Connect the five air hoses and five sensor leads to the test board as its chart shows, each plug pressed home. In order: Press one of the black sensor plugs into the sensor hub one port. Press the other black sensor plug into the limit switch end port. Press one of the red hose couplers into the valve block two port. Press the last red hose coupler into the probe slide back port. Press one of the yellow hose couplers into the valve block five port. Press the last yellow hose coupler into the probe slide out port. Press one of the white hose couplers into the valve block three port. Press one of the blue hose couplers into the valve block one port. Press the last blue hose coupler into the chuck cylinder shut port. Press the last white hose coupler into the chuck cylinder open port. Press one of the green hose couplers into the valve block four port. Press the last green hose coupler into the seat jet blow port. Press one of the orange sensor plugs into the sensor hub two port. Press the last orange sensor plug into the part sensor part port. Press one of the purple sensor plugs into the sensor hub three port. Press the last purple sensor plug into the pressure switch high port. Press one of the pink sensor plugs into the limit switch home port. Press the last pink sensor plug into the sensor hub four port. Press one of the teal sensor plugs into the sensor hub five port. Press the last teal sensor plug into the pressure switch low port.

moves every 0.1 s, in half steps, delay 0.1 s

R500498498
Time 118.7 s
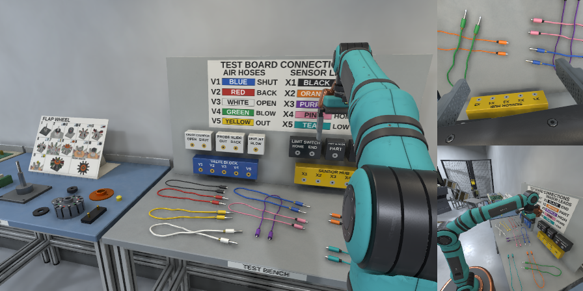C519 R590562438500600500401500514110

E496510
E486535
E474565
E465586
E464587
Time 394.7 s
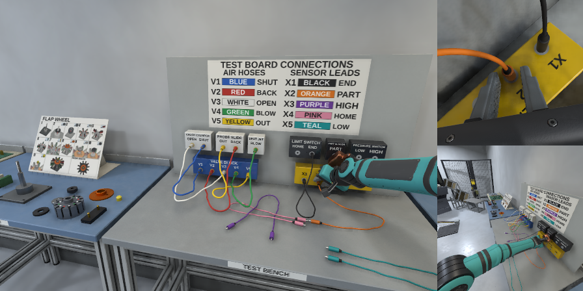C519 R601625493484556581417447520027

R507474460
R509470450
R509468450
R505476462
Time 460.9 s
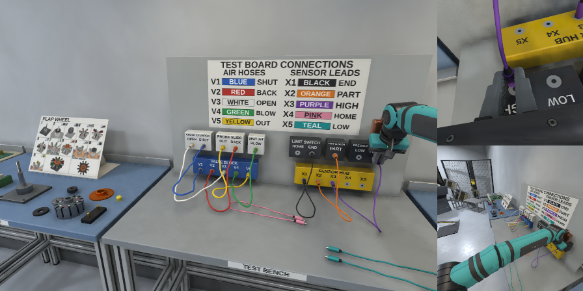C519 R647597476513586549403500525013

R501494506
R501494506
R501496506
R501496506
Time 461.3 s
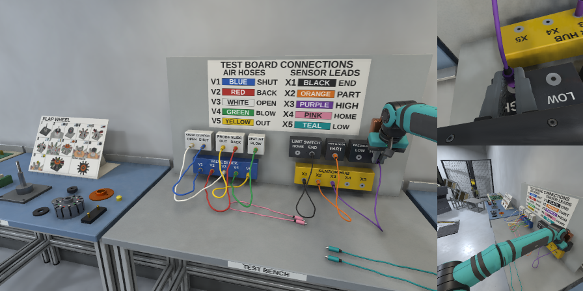C519 R647596477513587548403500525013

R504498507
R504498507
R504500507
R503500505
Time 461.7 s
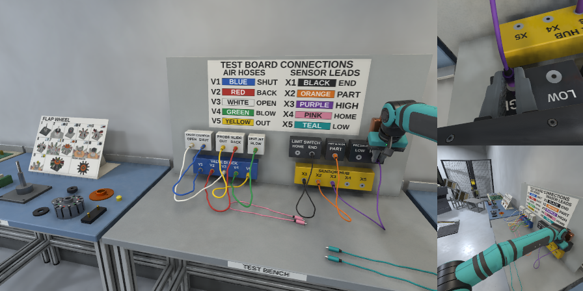C519 R647596479513587548403500525013

R504500507
R504500507
R504500509
R504500509
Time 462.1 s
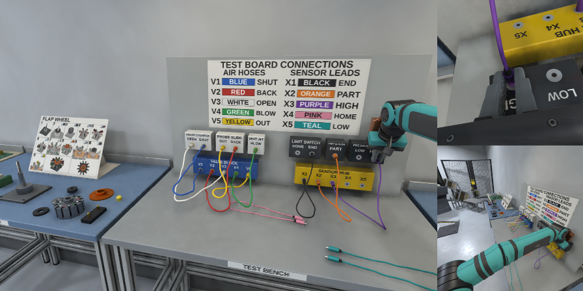C519 R647596479512587548403500525013

R503500512
hold
R502500510
R500498498500500500500
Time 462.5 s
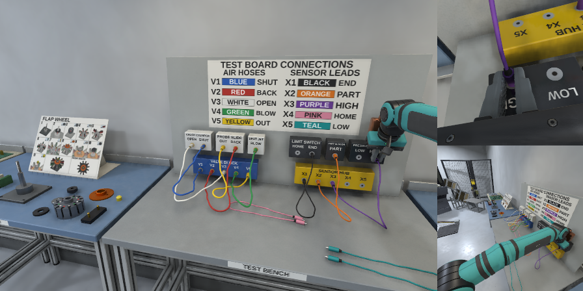C519 R648596480513587547403500525013

R500498498502500500500
hold
hold
hold
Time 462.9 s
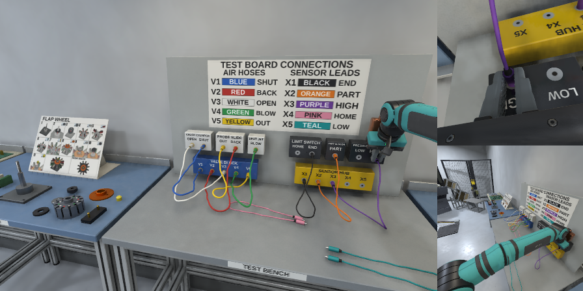C519 R648596480513587548403500525013

hold
R501500498
R500500498
R499500496
hold
R499500494
hold
R500500492
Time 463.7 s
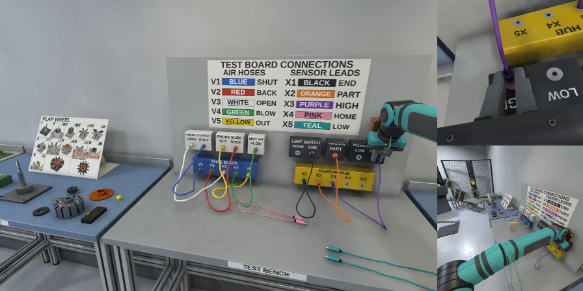C519 R648596480513586549403500525013

R500498498500500500500
hold
hold
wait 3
R501498498498500500514
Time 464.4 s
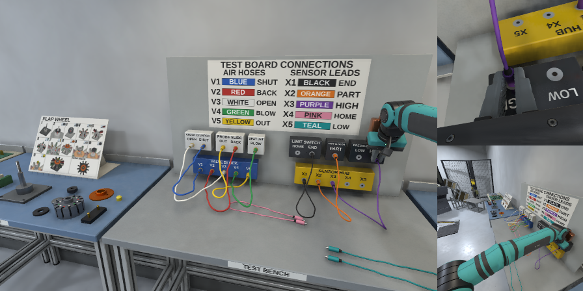C519 R648597480513586549403500526013

R501498498498498500512
hold
hold
hold
